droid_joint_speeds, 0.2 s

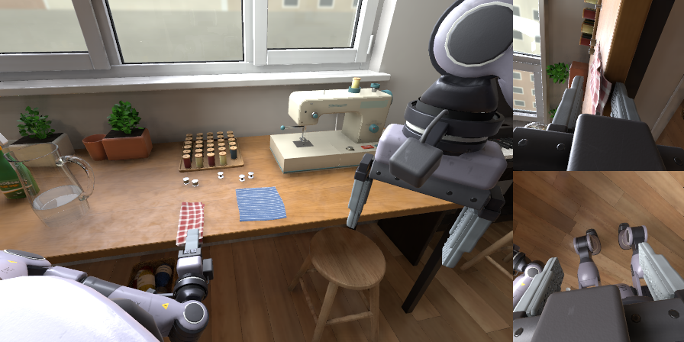R joints 96 -1 -66 79 92 -115 82, 403 27 1015, 0 0 -100, 0 -100 0, 94. L joints 13 57 -65 112 -46 -100 25, 396 429 753, 71 70 -4, -3 -3 -100, 37. Torso joints 282. Camera 132 51 1229, 70 49 -52, 57 -82 0

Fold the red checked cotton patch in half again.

[0.00, 0.00, 0.00, 0.00, 0.00, 0.00, 0.00, 0.00, 0.00, 0.00, 0.00, 0.00, 0.00, 0.00, 0.00, 0.64, 0.000]
